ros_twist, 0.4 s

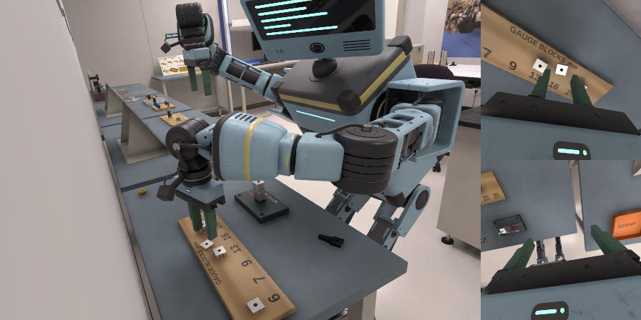R 438 -228 299, 0 -1 -100, 0 -100 1, 110. L 607 147 60, 0 -1 -100, 30 -96 1, 40. Base. Camera 760 687 439, -40 -84 -38, -88 46 -10

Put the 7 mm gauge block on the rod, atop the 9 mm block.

right_twist: {linear: {x: 0.000, y: 0.000, z: 0.000}, angular: {x: 0.00, y: 0.00, z: 0.00}}
right_gripper: {position: 0.110}
left_twist: {linear: {x: 0.001, y: -0.006, z: -0.067}, angular: {x: 0.00, y: -0.02, z: -0.02}}
left_gripper: {position: 0.036}
cmd_vel: {linear: {x: 0.000, y: 0.000}, angular: {z: 0.000}}
